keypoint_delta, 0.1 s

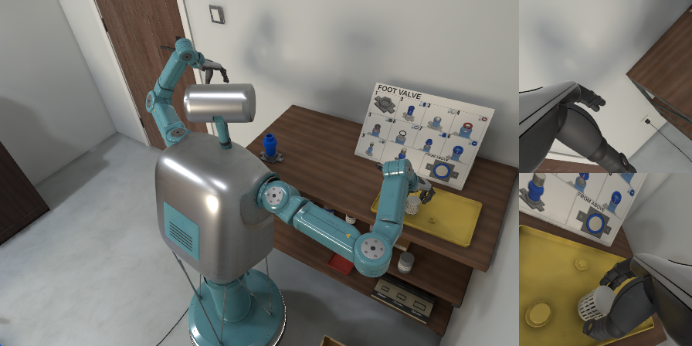R 434 939 831, 0 100 0, 96 0 29, 58, tips 15 10 124, 24 83 125, 7 84 125. L -256 738 1388, 0 100 0, -66 0 -75, 96, tips 15 12 123, 21 -106 124, 4 -106 125. Base. Camera 999, -7 67 74, 100 10 0

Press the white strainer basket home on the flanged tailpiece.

R500500500507500502493500498t500504500i500495500m500495500 L500500500 B500500500
